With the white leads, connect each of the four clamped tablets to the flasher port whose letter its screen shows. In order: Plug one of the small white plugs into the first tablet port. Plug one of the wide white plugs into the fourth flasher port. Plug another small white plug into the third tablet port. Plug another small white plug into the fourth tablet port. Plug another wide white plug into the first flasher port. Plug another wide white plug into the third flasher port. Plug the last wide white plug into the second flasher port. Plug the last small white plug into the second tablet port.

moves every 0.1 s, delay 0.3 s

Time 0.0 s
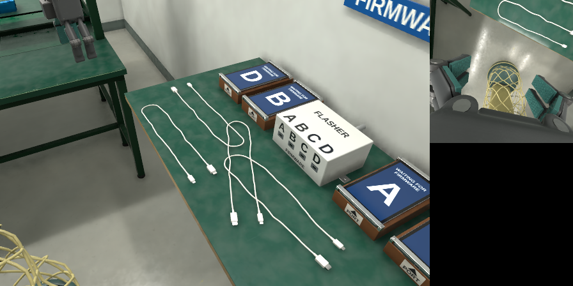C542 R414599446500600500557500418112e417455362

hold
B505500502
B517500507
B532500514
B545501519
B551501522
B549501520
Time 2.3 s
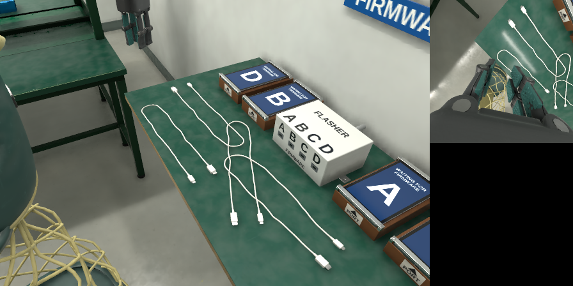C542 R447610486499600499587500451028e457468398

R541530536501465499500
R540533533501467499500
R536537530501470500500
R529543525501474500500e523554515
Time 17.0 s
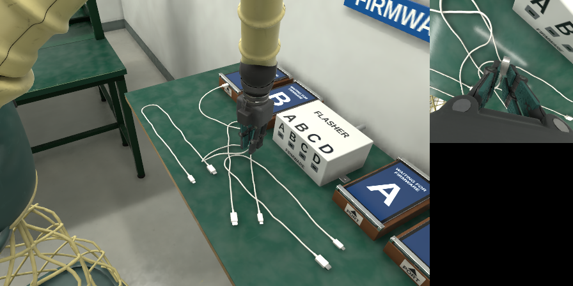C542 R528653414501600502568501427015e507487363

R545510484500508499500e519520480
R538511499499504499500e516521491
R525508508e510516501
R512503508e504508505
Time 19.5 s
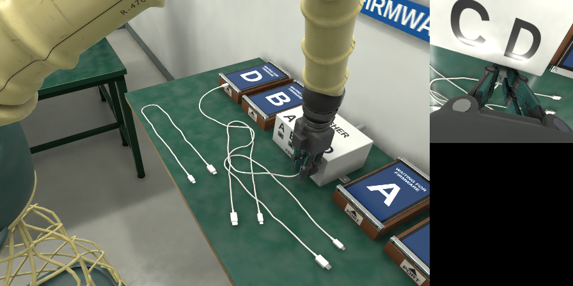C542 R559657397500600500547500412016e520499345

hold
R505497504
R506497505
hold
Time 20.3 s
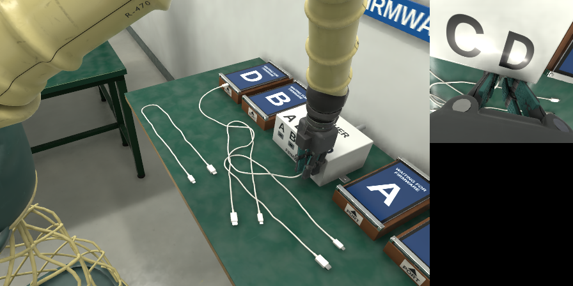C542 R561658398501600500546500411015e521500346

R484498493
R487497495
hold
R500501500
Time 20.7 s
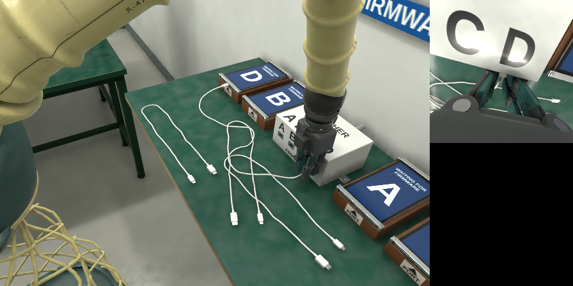C542 R560658397503600501546500411015e519498347

hold
hold
hold
hold
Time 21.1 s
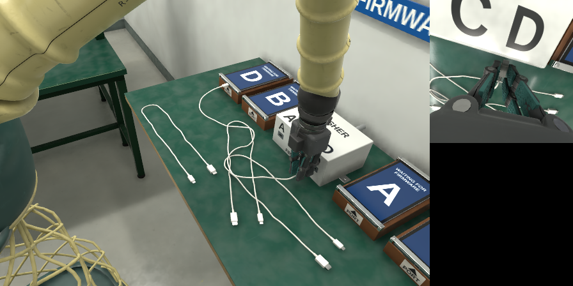C542 R557658396502600501546500411015e519496347

hold
hold
hold
hold
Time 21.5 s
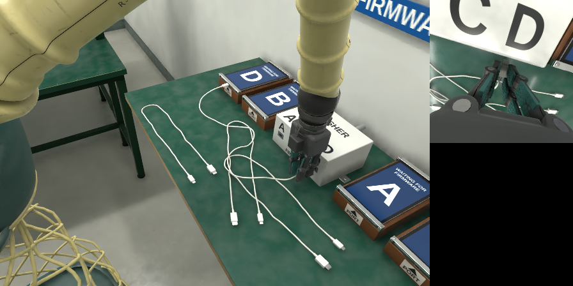C542 R557658396502600501546500411015e519496347

hold
R500499501
hold
R499499501
hold
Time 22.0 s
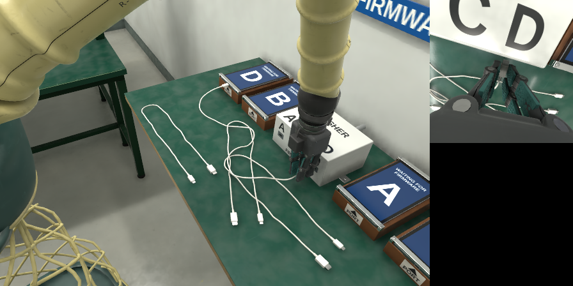C542 R557658396502600501546500411015e519496347

hold
hold
R503500501
R505500502
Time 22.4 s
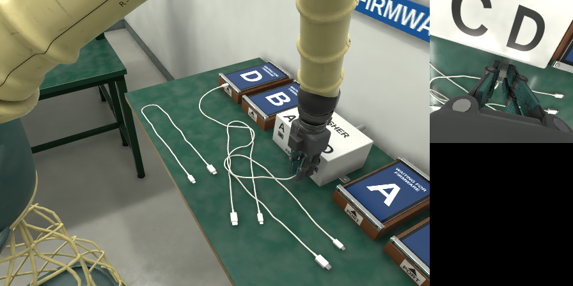C542 R557657396502600501546500411015e518496347

R505500502
R504500502
R504499503
R504499503
R504500503
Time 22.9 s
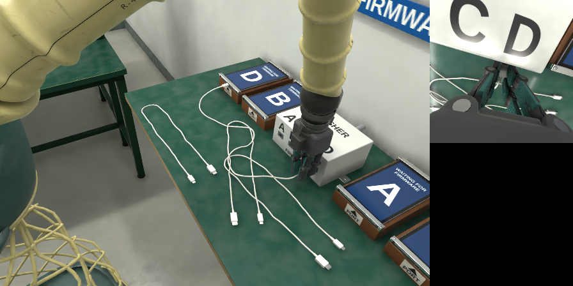C542 R558658397502600501546500411015e519497346

R505500503
hold
hold
R503500502
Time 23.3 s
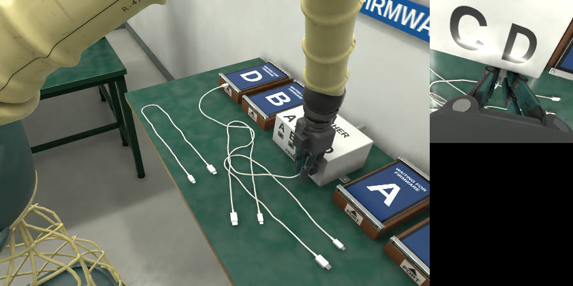C542 R560657397502600501546500411015e520498346

R500499501
hold
R499500500
R499500501
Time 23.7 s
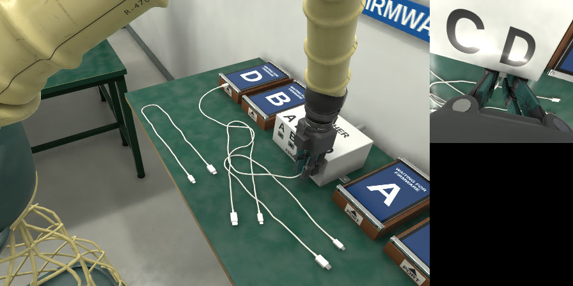C542 R560658398501600501546500411015e520499346

R500500501
R502500502
R503499503
R504499503
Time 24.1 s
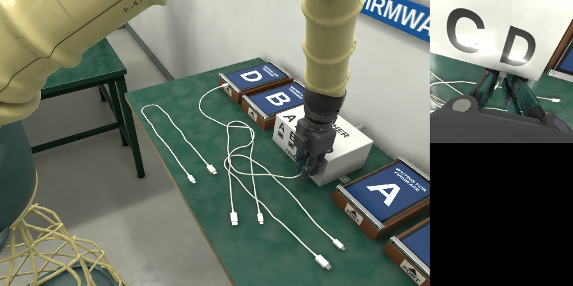C542 R560658397502600501546500411015e520498347

hold
hold
R504500503
R506500504
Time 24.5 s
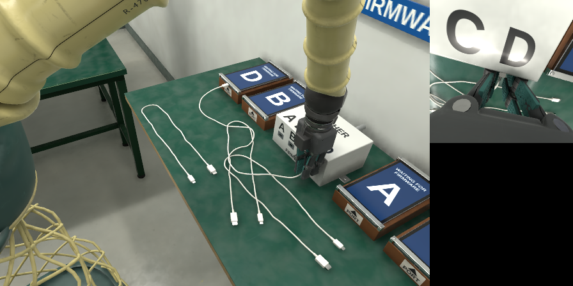C542 R561658398502600501546500411015e520499346

hold
hold
R502500502
R500500501
R499500501
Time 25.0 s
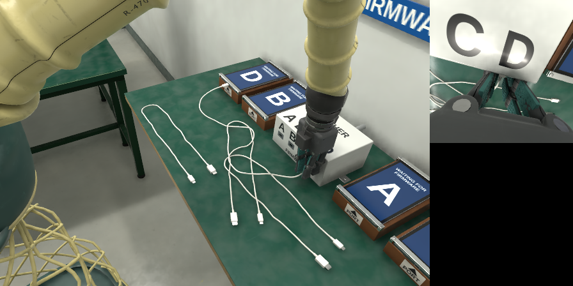C542 R561658398501600500546500411015e520499346

hold
hold
R500500501500500500514
R500500501500500500508
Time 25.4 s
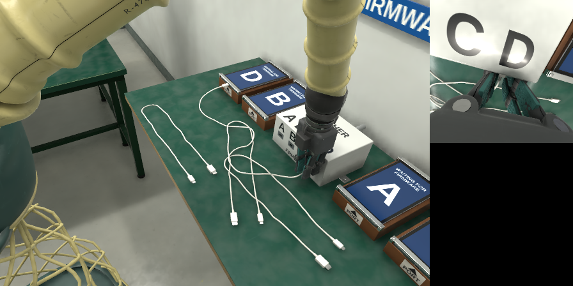C542 R561658398502600501546500411015e520499347

hold
hold
R498500500
R495501498
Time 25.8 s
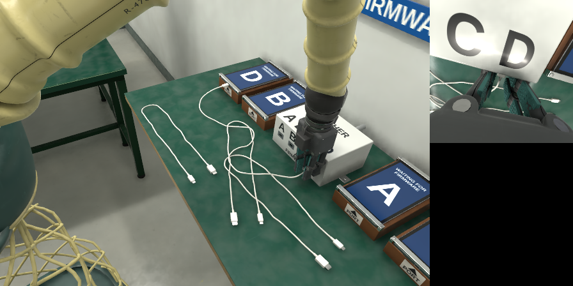C542 R561658398502600501546500411023e520499347

R494501497
hold
hold
hold
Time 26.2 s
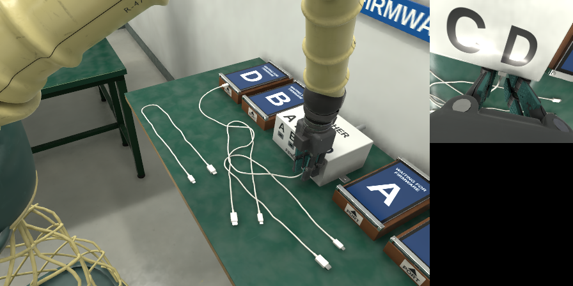C542 R560658397502600501546500411023e520498347

R500500500500500500477
hold
hold
hold
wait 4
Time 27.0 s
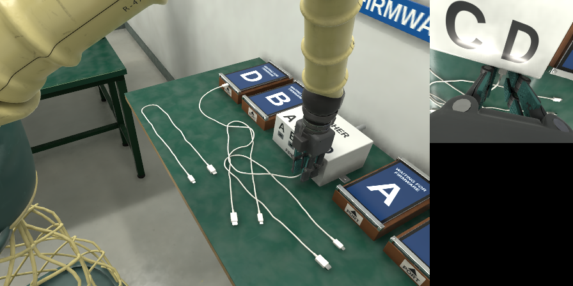C542 R560658397502600501546500411023e520498347

hold
hold
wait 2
R502500502
R504499503e503503496
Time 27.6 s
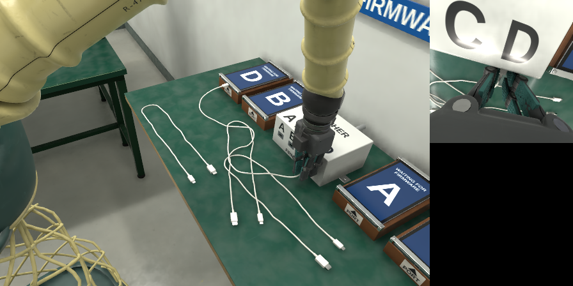C542 R560659397502600501546500411015e520498347

R506500504
R507500504
R506500504
hold
hold
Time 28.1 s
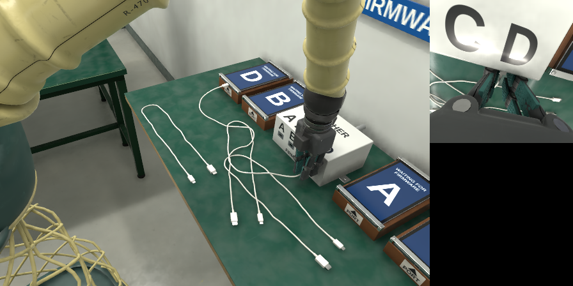C542 R560658397501600500546500411015e520499346

R502500501
R499501500
hold
R499500500
hold
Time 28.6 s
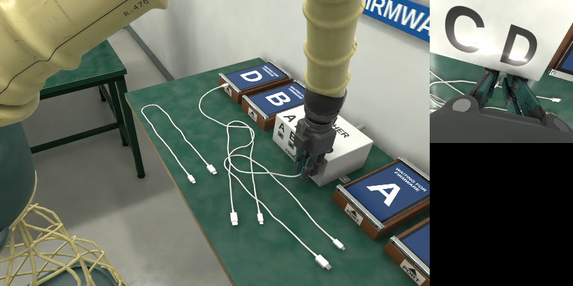C542 R560658397501600501546500411015e521499346

hold
R499500500500500500514
R499500500500500500512
hold
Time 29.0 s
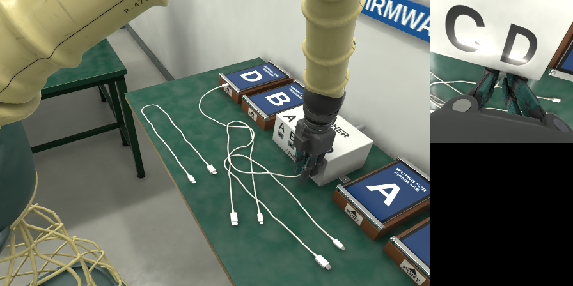C542 R560658397502600501546500411015e520499346

hold
R496492499
R491478497
R488470486500507500500
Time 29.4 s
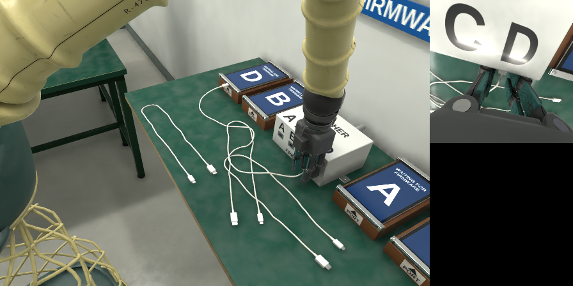C542 R560659397502600501546500411027e520499346

R488473469500520500500
R494483459500531501500
R505494458500536501500e492487489
R513502461499538501500e498496492
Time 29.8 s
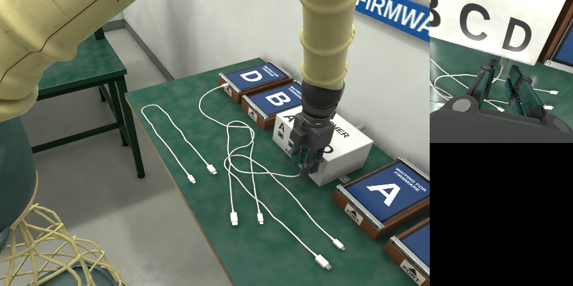C542 R557651395502600501542500409027e516492344

R514503464499538501500e500499495
R515503466500538501500e501500497
R516504466500538501500e503503497
R517510465500537501500e506508498
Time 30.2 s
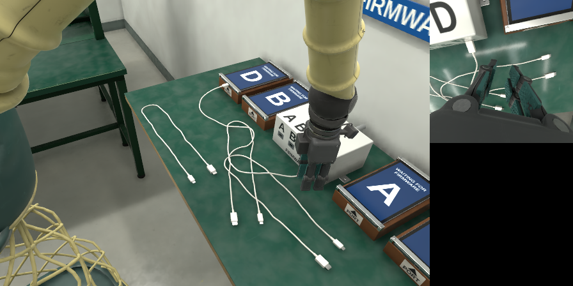C542 R558647377502600500493501400027e512485339

R517518465500536500500e510513498
R512523472499530500500e512517500
R507525483499519500500e513519504
R503520493500510500500
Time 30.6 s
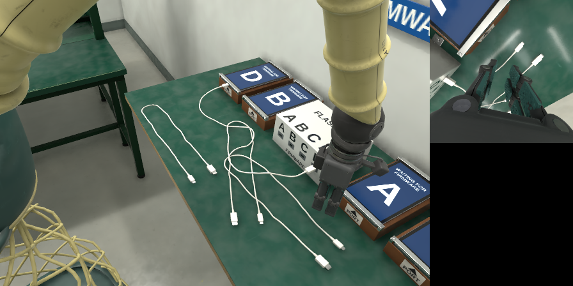C542 R564650362500600500441500420027e513486337

R500510499
hold
hold
hold
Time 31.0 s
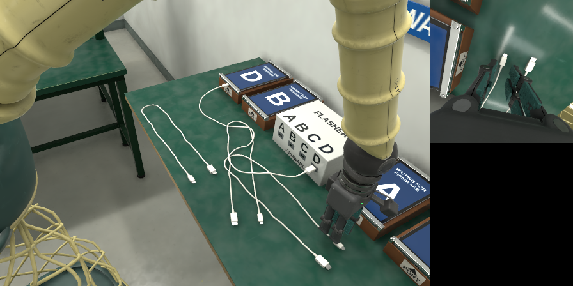C542 R568660354499600500418499443027e519494336

R500500500
hold
hold
hold
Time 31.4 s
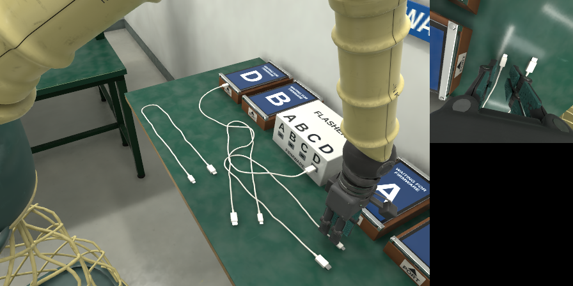C542 R568660354500600500418500443027e519494337

R499508501
R500517502
R500518501
R500512500
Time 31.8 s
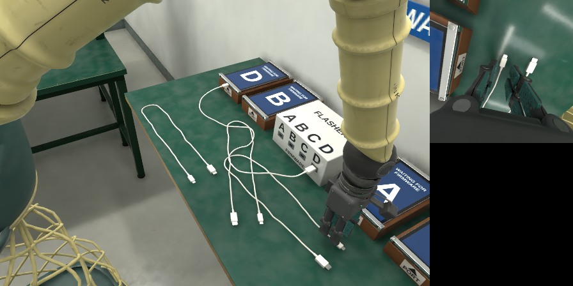C542 R568661354500600500418500443027e519494337

R499505499500500499500
hold
hold
R499500500500500500473
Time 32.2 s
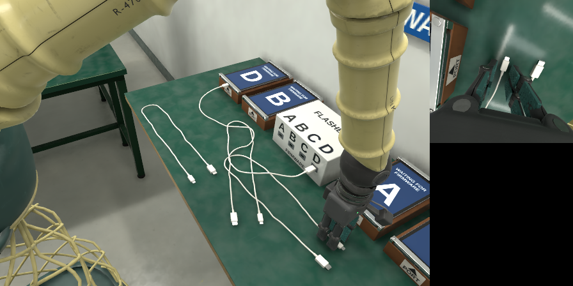C542 R568667354499600500418500443027e522499338

hold
hold
hold
hold
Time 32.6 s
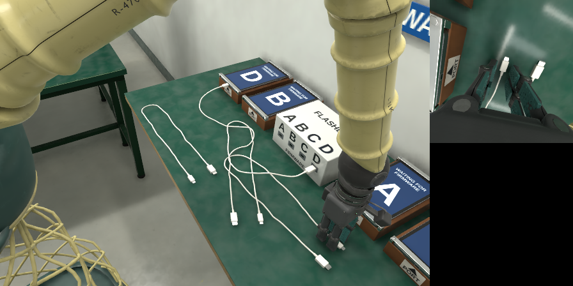C542 R568668354500600500418500443027e522500339

hold
R498492501500495500500
R497485502500489500500
R497483502499478500500
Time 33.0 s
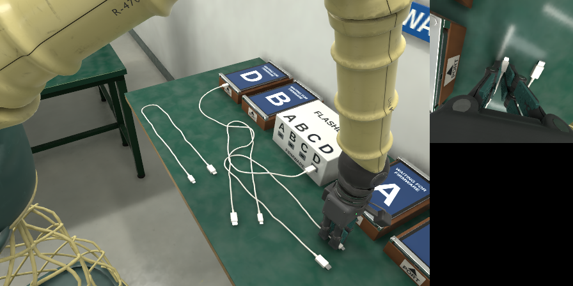C542 R568667354500600500418500443012e522499339

R497486502499469500500
R499490503500463500500
R500491503500462499500e500497476
R499491503500462499500
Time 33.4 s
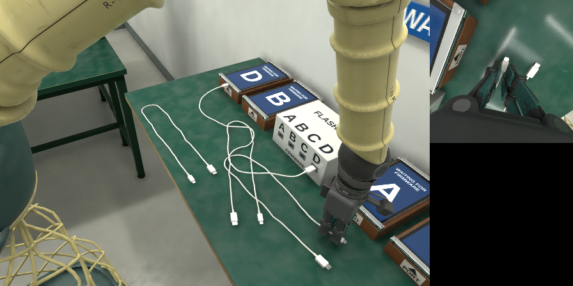C542 R567662354500600499434500425012e520496336

R499490503500461499500
R501492504500462500500
R503493505500463500500
R507495508500466499500
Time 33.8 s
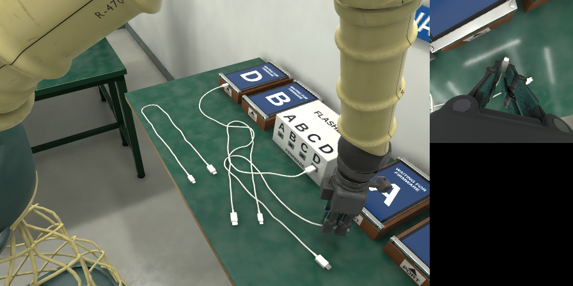C542 R567658356502600500485500401012e519494327

R511497511500472499500
R513502515500484500500e508514491
R514505514500495500500e509515499
R510504509
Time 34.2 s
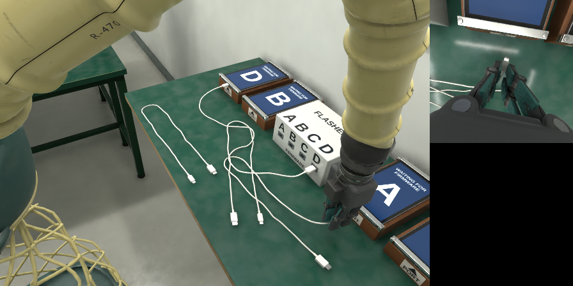C542 R569656358502600501537500407012e520495317

R505501504
hold
hold
hold
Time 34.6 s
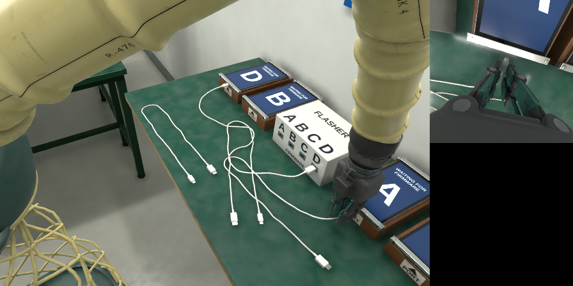C542 R574658363502600501546500411012e523500316

hold
hold
hold
R502500501
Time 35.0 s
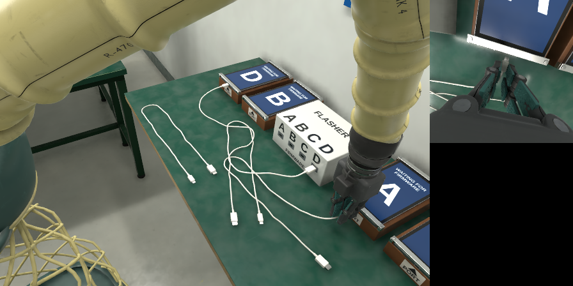C542 R574657363502600501545500411012e523500316

R505501502500499500500
R506501503
R505500503
R505501503
R506501504
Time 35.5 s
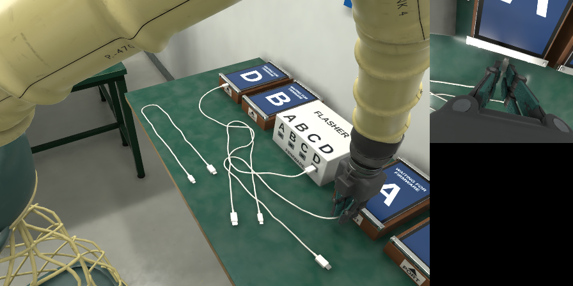C542 R576657363502600501546500411012e524501316

R507501504
R508500505
R506500504
hold
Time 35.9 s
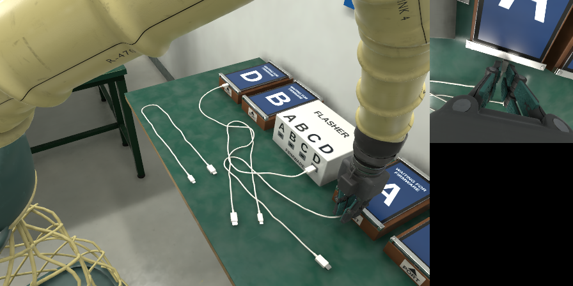C542 R577657364501600501546500411012e524502316

R506501504501500498500
hold
R505501503
R502501501
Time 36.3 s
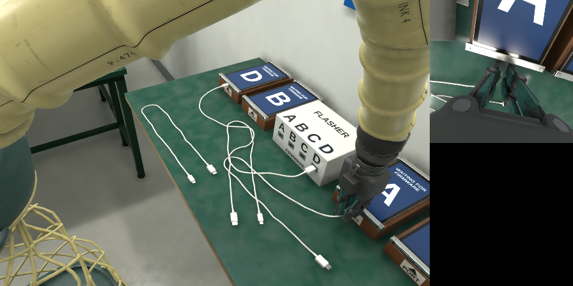C542 R577657364501600500546500411012e525503316

R499501500
R498500500
R498500500
hold
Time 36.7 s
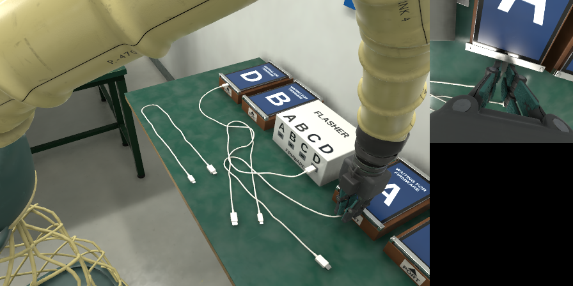C542 R577657364501600501546500411012e525503316

hold
R498500500500500500515
hold
R499500500
hold
